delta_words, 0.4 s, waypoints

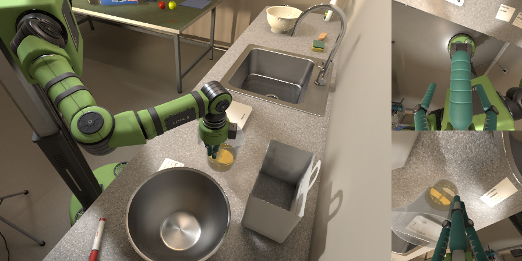R 57 573 462, 3 100 5, -65 6 -75, 7. L -187 224 807, 0 100 0, 31 0 -95, 102. Camera 673, 0 71 70, 100 0 0

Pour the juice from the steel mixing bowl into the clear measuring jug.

R up 9 ccw 1 close 7 L right 0
